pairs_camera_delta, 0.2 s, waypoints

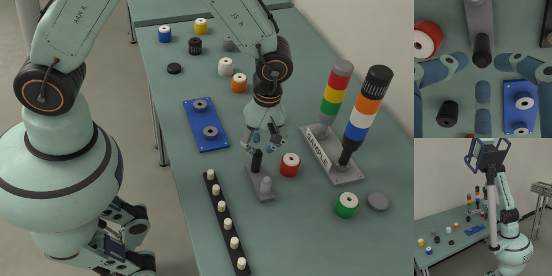R 128 18 935, -1 69 72, -93 -27 24, 30, tips 0 -26 146, 19 11 145, -19 11 145. Base. Camera 804, 1 -69 -73

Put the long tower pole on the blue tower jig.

position x=+0 y=+16 z=+17 grip=+9 thumb thumb_x=+0 thumb_y=-2 thumb_z=+1 index index_x=+5 index_y=+3 index_z=+1 middle middle_x=-5 middle_y=+3 middle_z=+1 | base forward=+0 left=+0 turn_left=+0.0
